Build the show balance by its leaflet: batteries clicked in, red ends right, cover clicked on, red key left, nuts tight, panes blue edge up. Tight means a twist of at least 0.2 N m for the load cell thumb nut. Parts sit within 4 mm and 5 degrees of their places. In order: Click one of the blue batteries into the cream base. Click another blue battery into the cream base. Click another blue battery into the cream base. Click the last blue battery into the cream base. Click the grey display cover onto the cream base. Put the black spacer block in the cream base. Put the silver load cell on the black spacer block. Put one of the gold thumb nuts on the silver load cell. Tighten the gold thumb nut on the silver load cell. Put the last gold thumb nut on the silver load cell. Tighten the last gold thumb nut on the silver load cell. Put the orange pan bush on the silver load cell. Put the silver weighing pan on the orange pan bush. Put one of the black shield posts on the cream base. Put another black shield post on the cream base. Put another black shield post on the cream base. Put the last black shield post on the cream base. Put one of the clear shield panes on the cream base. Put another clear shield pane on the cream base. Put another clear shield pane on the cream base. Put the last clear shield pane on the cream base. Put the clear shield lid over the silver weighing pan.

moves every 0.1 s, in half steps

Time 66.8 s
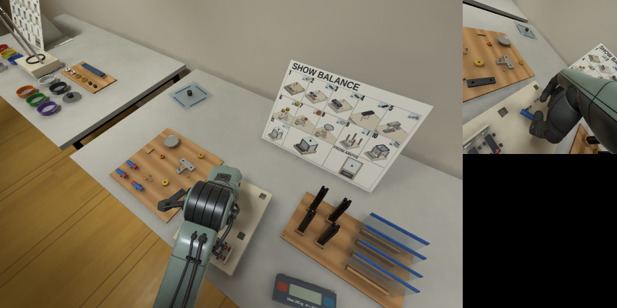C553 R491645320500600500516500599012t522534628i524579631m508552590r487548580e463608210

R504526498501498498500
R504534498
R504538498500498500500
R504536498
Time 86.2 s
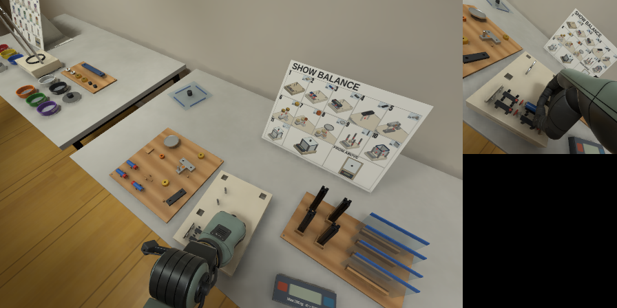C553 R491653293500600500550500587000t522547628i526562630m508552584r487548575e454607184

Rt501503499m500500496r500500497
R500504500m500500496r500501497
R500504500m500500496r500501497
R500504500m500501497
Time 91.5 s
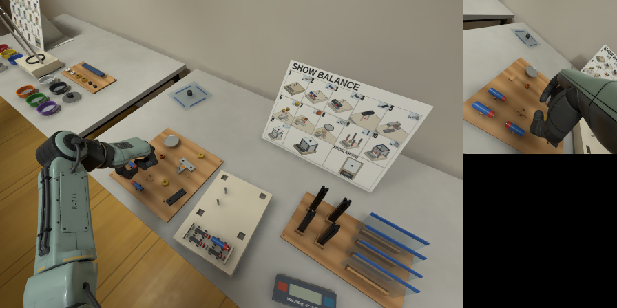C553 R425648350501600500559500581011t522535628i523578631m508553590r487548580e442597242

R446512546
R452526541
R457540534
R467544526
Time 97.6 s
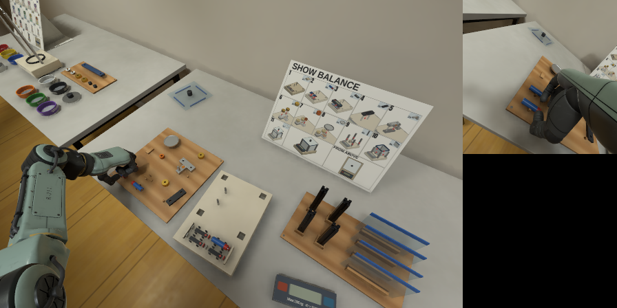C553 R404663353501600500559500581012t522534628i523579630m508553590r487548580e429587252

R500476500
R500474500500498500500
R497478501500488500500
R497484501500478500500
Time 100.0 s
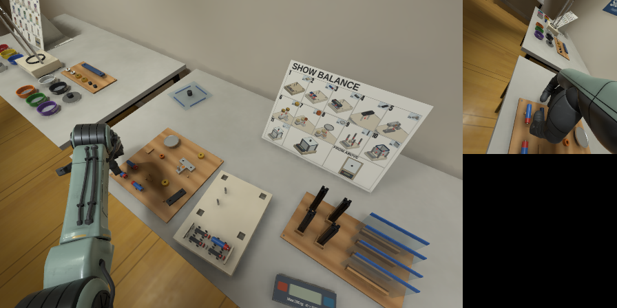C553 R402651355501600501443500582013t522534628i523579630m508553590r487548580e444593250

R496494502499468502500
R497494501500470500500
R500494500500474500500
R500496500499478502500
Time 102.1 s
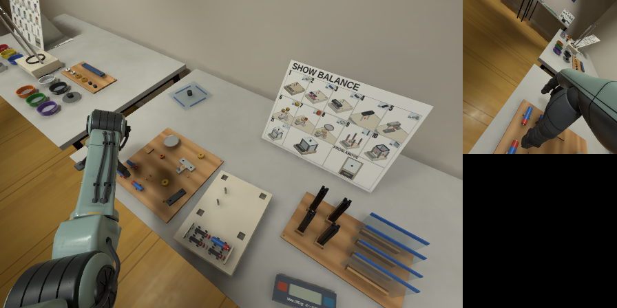C553 R401650356500600501420500559070t519495649i519616650m508553590r487548580e446588258

R500504500t500511500i500488500
R500506500t500511500i500490500
R501510498t500511500i500490500
R501512498t500511500i500490500
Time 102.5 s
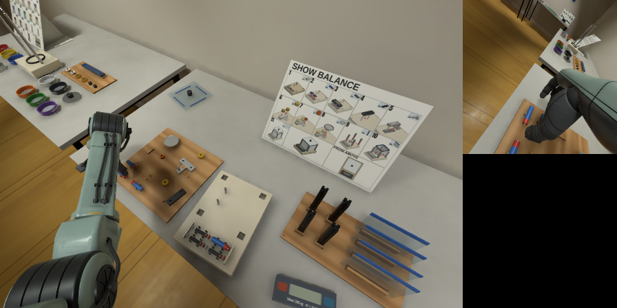C553 R401652356500600501420500559049t519509649i519602650m508553590r487548580e446588258

R500512500t500502500i500498500m500500499r500500499
R500512500t500498500i500500499m500499500
R498512499t500500499i500498500r499500500
R498512499t500504500r500500501
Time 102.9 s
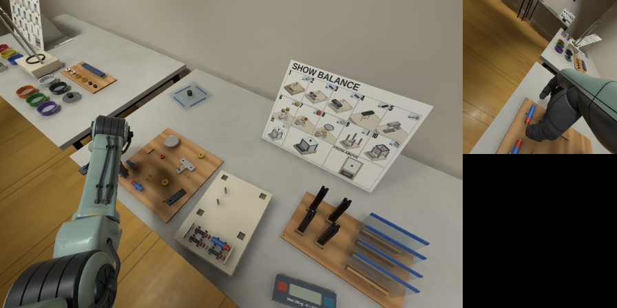C553 R401654356500600501420500559046t520511649i519599650m508552590r487548579e446588258

R500510500t500505500
R500506500t500504500i500496500m500500499r500500499
R501504498t500501500i500501500m500501500r500500499
R501504498i500501500r500500499
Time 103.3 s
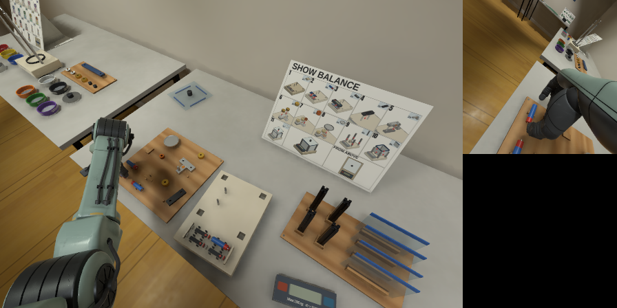C553 R401656356500600501420500559039t520516649i519595650m508552589r486548579e445588258

Rr500500501
R500500500
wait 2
R500502500
R500506500
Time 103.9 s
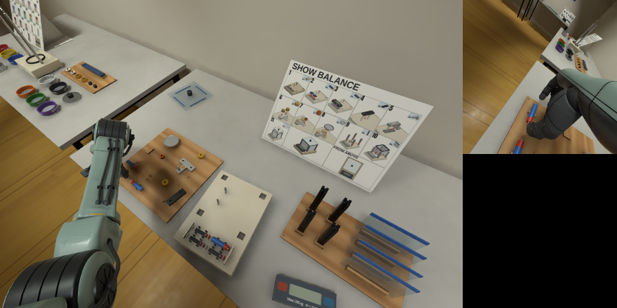C553 R401657356500600501420500559041t520515649i519597650m508553590r486548580e445588258

R500510500
R498512499
R500514500
R500516500
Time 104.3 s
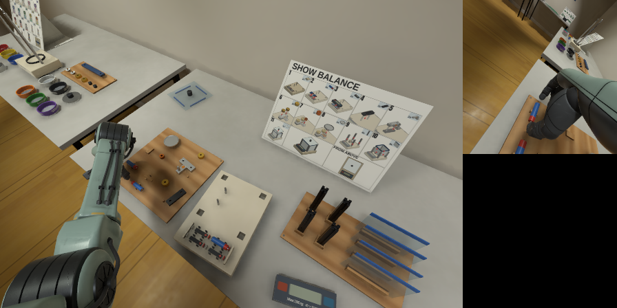C553 R400660356500600501420500559041t520515649i519597650m508553590r486548580e445587259

R500516500499500502500
R500514500
R502510501
R500506500
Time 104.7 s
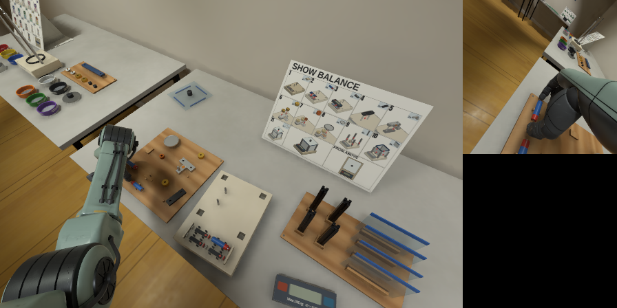C553 R400662356500600500419500559041t520515649i519597650m508553590r486548580e445586260

hold
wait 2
Rt500503500i500497500
Rt500505500i500495500
Ri500495500
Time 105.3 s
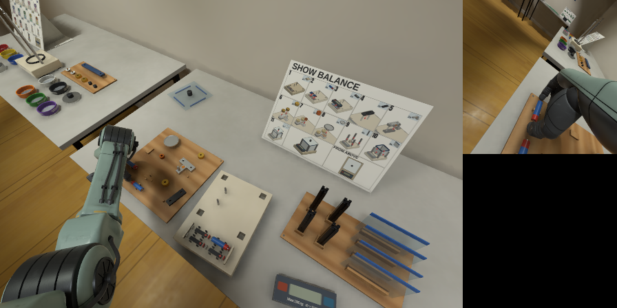C553 R400663356500600500420499559037t520517649i519594650m508553590r486548580e445586260

Rt500504500i500495500
Rt500504500i500495500
Rt500504500i500494500
Rt500504500i500494500
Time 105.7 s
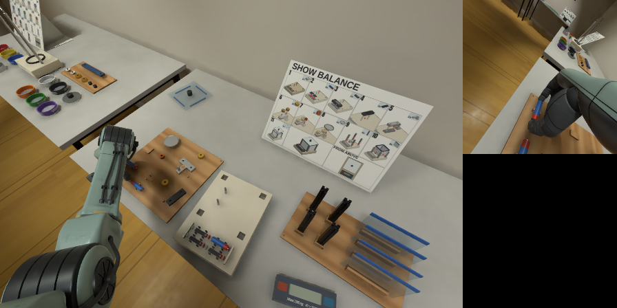C553 R400663356500600500420499559030t519522649i519589650m508553590r486548580e445586260

Rt500502500i500497500r500500499
Rt501506499i501494499m500500497r500500497
Rt501507499i501493499m500499496r500500496
Rt501510498i501491498
Rm500500496r500500496
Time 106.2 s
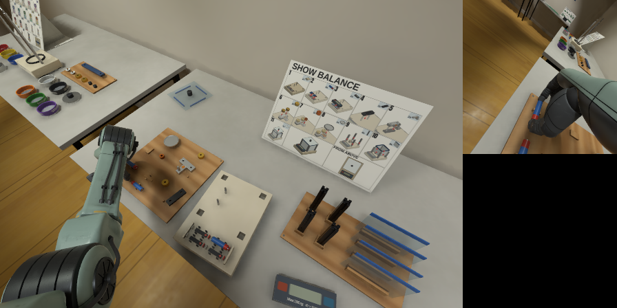C553 R400663356500600500420499559028t520522649i520588650m508552586r486548576e445586260

Rt500509499m500500496
Ri501491499m500500496r500500497
Rm500500496r500501497
hold
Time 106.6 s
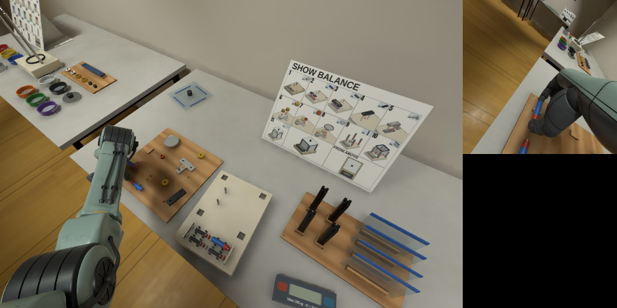C553 R400663356500600500420499559028t519523649i519588650m508552582r486548573e445586260

Rm500500496r500501497
hold
Rm500501497r500501497
R500498500
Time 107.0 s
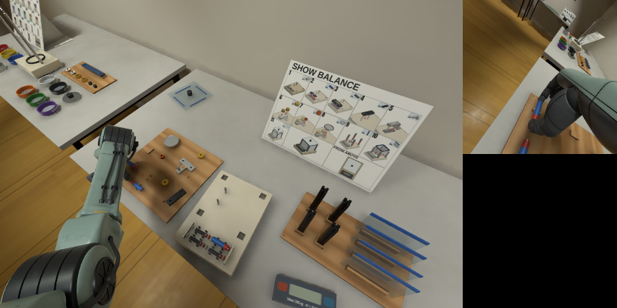C553 R400663356500600500420499559028t519523649i519587650m508553577r486550569e445586260

R500494500
R500488500m500501499r500501499
R500484500
R500482500
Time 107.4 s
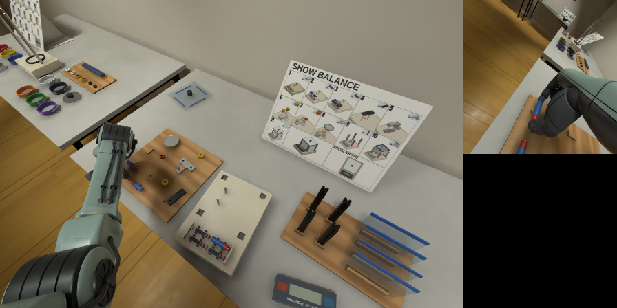C553 R400661356500600500420499559029t519523649i519587650m508554576r486551568e445587259

R500480500
R501480498
R501480498
R500486500
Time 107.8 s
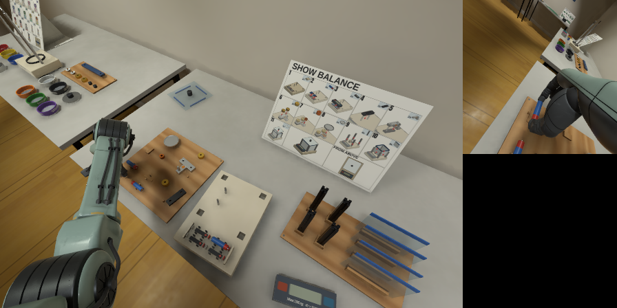C553 R400656356500600500420499559029t519523649i519587650m508554576r486551567e446587258

R500492500
hold
hold
R503492495
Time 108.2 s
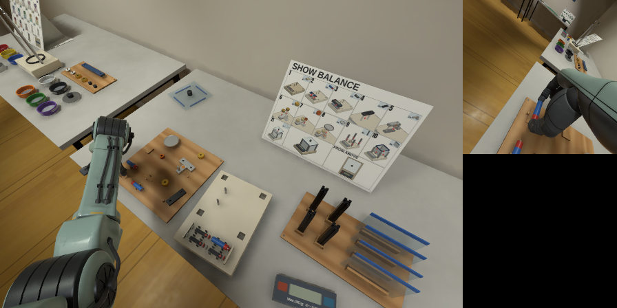C553 R400655356500600500420500559029t519523649i519587650m508554576r486551567e446587258

R508482491
R515474488
R520468484
R528468475
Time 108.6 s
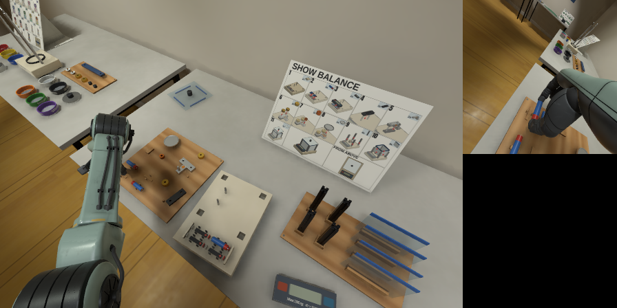C553 R403650354500600501420499559029t519523649i519587650m508554576r486551567e447590254

R535468468498498499500
R543480463
R548492462498498499500
R552498460
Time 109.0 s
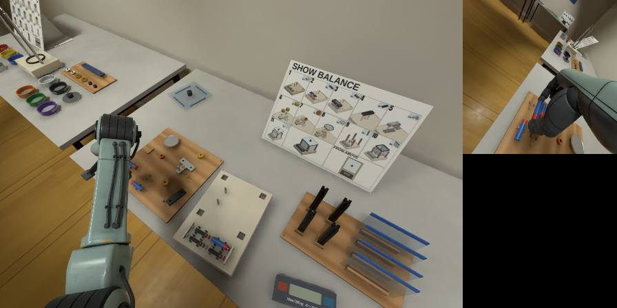C553 R412645345500600501419500559029t519523649i519587650m508554576r486551567e452596247

R554500461500498500500
R552500460
R552500460498496499500
R554500461
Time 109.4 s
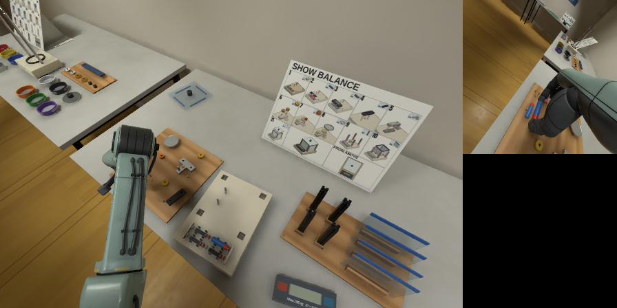C553 R424645337500600501418499557029t519523649i519587650m508554576r486551567e456600238

R554500461497498501500
R552498460497498501500
R552498460498496499500
R552500460
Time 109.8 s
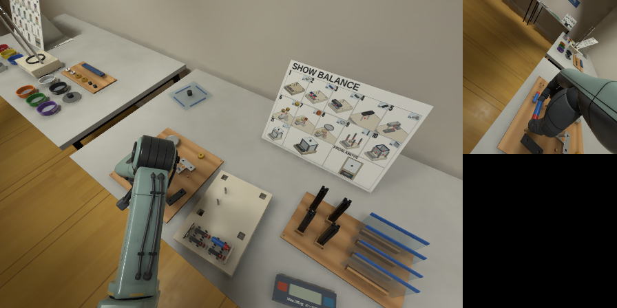C553 R436644328500600501417499556029t519523649i519587650m508554576r486551567e460603230

R554500461498498499500
R555500459498498499500
R554498461
R552500460498498499500
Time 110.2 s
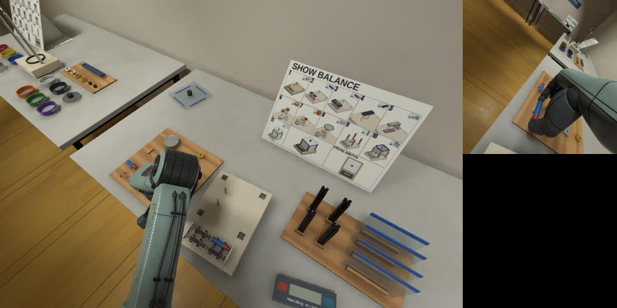C553 R448644319500600501416499555029t519523649i519587650m508554576r486551567e463605223

R552500460498496499500
R552500460
R554498461498498499500
R552500460498498499500
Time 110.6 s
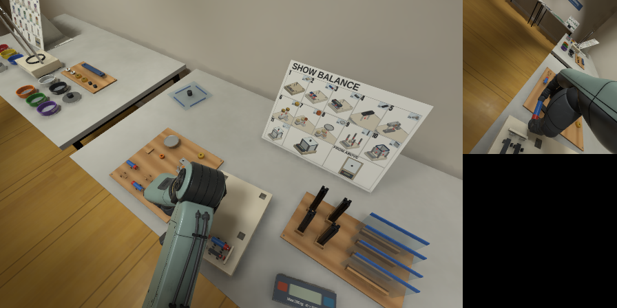C553 R459644310500600501415499553029t519523649i519587650m508554576r486551567e464606217

R552500460498498499500
R552500460498498499500
R554500461498496499500
R553500462
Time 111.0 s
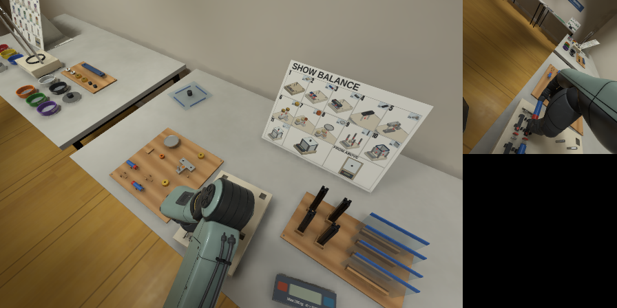C553 R471644300500600501414499551029t519523649i519587650m508554576r486551567e465607213

R551502461
R550506463498498499500
R546510465
R538518470498498499500
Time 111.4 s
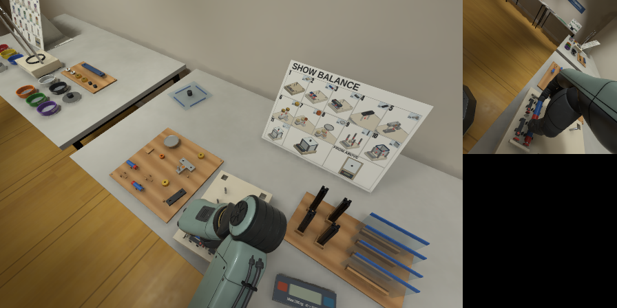C553 R482645292500600501414499550029t519523649i519587650m508554576r486551567e466607210

R527522477
R518520483
R512518489
hold
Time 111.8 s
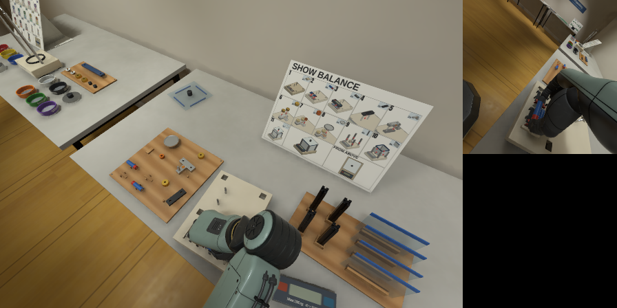C553 R487649288500600500413500550029t519523649i519587650m508554576r486551567e466608208

hold
R500500500
hold
hold
R500502500
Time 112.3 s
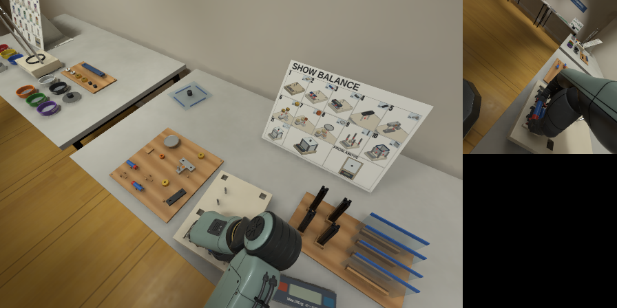C553 R487650288500600500413500550029t519523649i519587650m508554576r486551567e466608208

R500506500
R500506500
R500506500
R500506500
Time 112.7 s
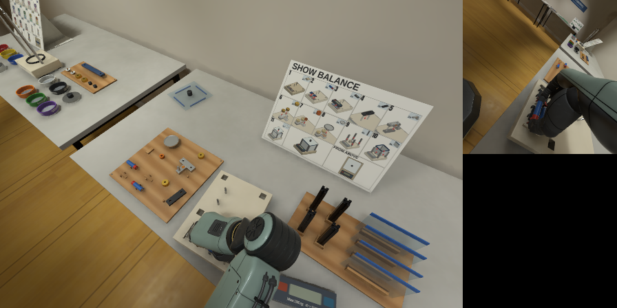C553 R487651288500600500413500550029t519523649i519587650m508554576r486551567e466608208

R500504500
R500504500
R498504499
R498504499
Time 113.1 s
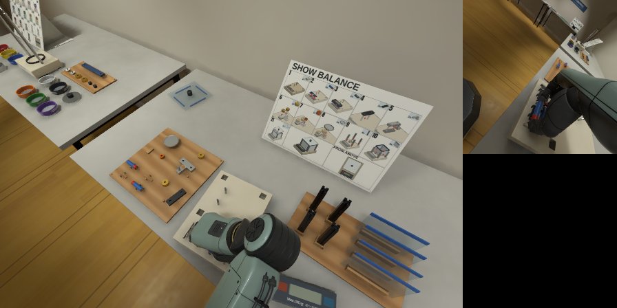C553 R487652288500600500413500550029t519522649i519587650m508554576r486551567e466608208

R500506500
R500500500
hold
hold
